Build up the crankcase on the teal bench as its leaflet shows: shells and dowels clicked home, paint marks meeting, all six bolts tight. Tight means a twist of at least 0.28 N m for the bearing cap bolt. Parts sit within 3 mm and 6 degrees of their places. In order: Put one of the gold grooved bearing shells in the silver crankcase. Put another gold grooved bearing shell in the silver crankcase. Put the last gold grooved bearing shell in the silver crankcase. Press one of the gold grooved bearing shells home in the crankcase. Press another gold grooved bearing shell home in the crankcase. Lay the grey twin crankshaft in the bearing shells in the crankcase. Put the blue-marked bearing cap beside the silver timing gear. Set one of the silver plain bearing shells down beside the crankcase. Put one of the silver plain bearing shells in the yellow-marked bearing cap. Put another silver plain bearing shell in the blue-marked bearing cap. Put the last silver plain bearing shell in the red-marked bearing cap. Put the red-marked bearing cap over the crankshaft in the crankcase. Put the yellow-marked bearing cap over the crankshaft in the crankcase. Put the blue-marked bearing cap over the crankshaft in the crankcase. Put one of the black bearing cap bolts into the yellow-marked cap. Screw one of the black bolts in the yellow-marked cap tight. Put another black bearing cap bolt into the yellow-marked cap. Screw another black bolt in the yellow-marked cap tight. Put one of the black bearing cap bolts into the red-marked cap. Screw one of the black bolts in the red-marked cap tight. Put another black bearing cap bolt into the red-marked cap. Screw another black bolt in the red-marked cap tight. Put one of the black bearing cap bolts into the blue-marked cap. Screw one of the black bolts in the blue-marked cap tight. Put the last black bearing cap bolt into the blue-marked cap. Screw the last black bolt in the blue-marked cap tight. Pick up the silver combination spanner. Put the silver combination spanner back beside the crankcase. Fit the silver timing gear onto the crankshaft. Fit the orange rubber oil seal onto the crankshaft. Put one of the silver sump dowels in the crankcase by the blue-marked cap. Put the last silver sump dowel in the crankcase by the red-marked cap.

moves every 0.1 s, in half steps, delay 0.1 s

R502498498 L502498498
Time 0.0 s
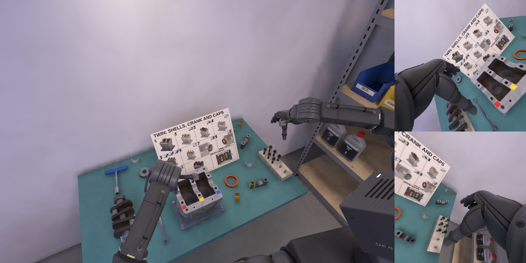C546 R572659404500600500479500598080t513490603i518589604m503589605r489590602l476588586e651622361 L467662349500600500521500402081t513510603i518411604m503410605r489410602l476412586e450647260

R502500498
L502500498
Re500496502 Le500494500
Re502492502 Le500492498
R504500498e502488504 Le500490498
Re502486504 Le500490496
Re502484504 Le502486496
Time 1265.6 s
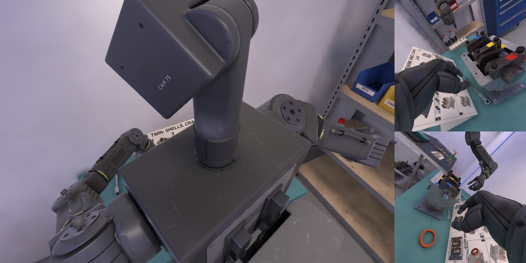C546 R539683391475597494406475476010t512523605i513556605m506537562r492534555l482533550e606618344 L454687380508597478409499459023t534459601i519421605m503428608r489441604l476434591e411631312

Lt503458464i503472481m501455479r497445477l492471485
Lt494473475i502487488r498464479l494476484
Lt493489490i500497497m500497497r500491494l498492495
Lt498500501i497508508m500508507r500500501l500497498
Lt498512508i492534522m499541518r501518512l500505504
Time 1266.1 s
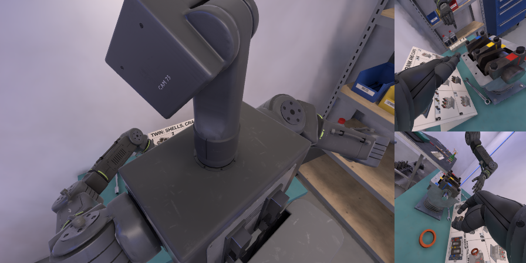C546 R539683391475597494406475476010t512523605i513556605m506537562r492534555l482533550e606618344 L454687380508597478409499459024t549415564i522382584m504375589r486383587l467401576e411631312

Lt491524510i493560522m500576500r503559510l505535511
Lt481534505i496565511m501574471r505579481l511561495
Lt473536496i499544501m502544457r505560458l512556473
Lt480526494i500519498r503524462l504531467
Lt490513496i500503499l504507478
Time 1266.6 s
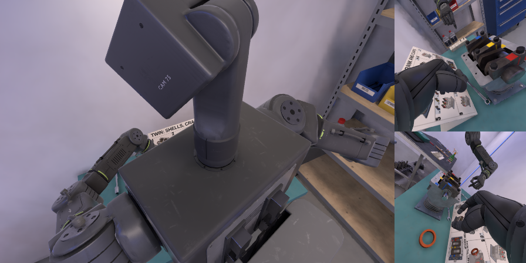C546 R539683391475597494406475476010t512523605i513556605m506537562r492534555l482533550e606618344 L454687380508597478409499459000t526453571i514454606m505462568r491466567l477465566e411631312

Lt495505499i500503499m500501497r500501494l503501493
L498500496t497502499i501504499r500500497l501500496
L484502492502494502500t498502499l501500497
L466504487506486504500
L441510482510476506500
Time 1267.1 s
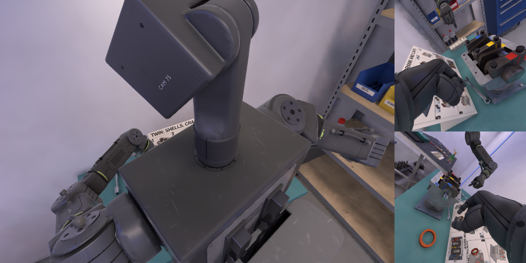C546 R539683391475597494406475476010t512523605i513556605m506537562r492534555l482533550e606618344 L454687380508597479409498459000t518462568i515459605m505463562r492466556l481468551e410631312

L423514476512468506500
L413520475514462506500
L417524472514460504500
L431534474514460500500
L451542475512460494500
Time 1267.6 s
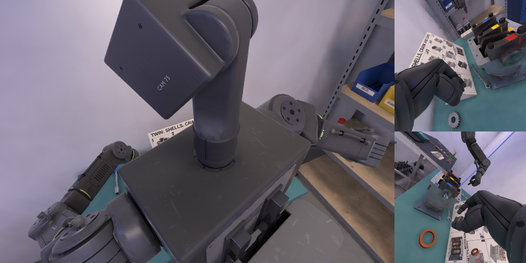C546 R539683391475597494406475476010t512523605i513556605m506537562r492534555l482533550e606618344 L437691376508599489422500437000t518463568i515460605m505463562r492466556l481468550e403633298

L475554479512462488500
L493560480510462484500
L511568482509464482500
L519570481507464480500e531540461
L525576481507464478500
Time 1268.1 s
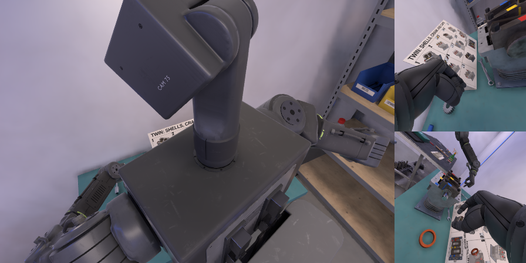C546 R539683391475597494406475476010t512523605i513556605m506537562r492534555l482533550e606618344 L434703373520598500443511419000t518463568i515460605m505463562r492466556l481468550e404639286

L528576485509464478500
L534582487509466478500
L542584491507468478500
L552582496505474482500
L560576502506480488500
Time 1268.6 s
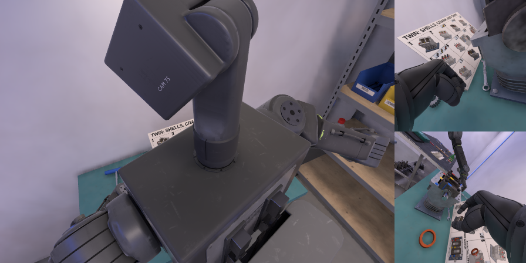C546 R539683391475597494406475476010t512523605i513556605m506537562r492534555l482533550e606618344 L442719371534593511466523409000t518463568i515460605m505463562r492466556l481468550e414649281

L562566508
L560554510
L550540511
L536528507
L522516503
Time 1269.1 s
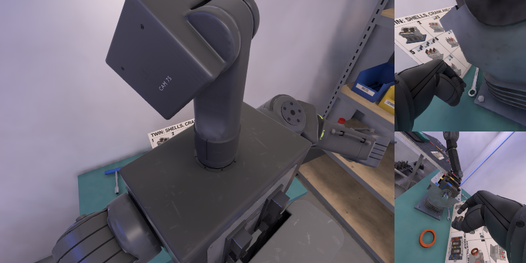C546 R539683391475597494406475476010t512523605i513556605m506537562r492534555l482533550e606618344 L453731373537592516473526407000t518463568i515460605m505463562r492466556l481468550e429655285

hold
hold
hold
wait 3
L498500500
L496500500
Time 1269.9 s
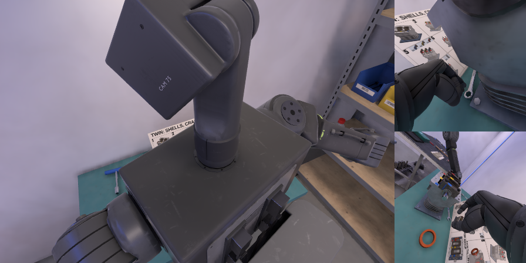C546 R539683391475597494406475476010t512523605i513556605m506537562r492534555l482533550e606618344 L455733374537592516473526407000t518463568i515460605m505463562r492466556l481468550e432656287

hold
hold
hold
L500498498
hold
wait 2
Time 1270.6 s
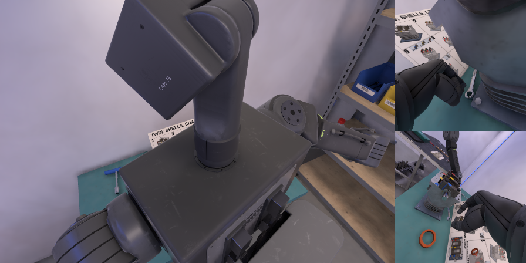C546 R539683391475597494406475476010t512523605i513556605m506537562r492534555l482533550e606618344 L455733374537592516473526407000t518463568i515460605m505463562r492466556l481468550e432656287

hold
L500500498
L498504496
L498508494
L498510492
L498512494
L498514496
